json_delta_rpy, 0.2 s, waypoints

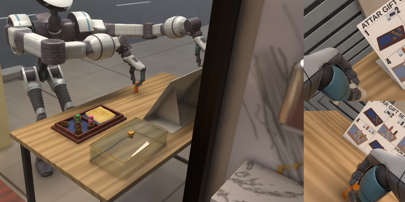R 576 344 67, 0 0 -100, 91 42 0, 11, tips 21 40 153, 30 71 155, 5 72 154. L 750 700 189, 5 1 -100, -98 -17 -5, 11, tips 22 -41 153, 29 -71 154, 6 -73 154. Camera 2057 -652 803, -72 54 -43, 57 82 7

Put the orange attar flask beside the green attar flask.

{"right": {"position": {"x": -0.1, "y": -0.1, "z": 0.2}, "rotation": {"roll": -0.1, "pitch": 0.0, "yaw": -0.1}, "grip": 0.00, "thumb": {"thumb_x": 0.9, "thumb_y": 7.2, "thumb_z": -1.1}, "index": {"index_x": -0.3, "index_y": -5.0, "index_z": -1.5}, "middle": {"middle_x": 0.3, "middle_y": -2.8, "middle_z": -0.9}}, "left": {"position": {"x": 0.1, "y": -0.2, "z": 0.2}, "grip": 0.00, "thumb": {"thumb_x": -0.4, "thumb_y": -8.0, "thumb_z": -2.0}, "index": {"index_x": 0.0, "index_y": 4.0, "index_z": -1.0}, "middle": {"middle_x": 0.5, "middle_y": 3.8, "middle_z": -1.7}}}
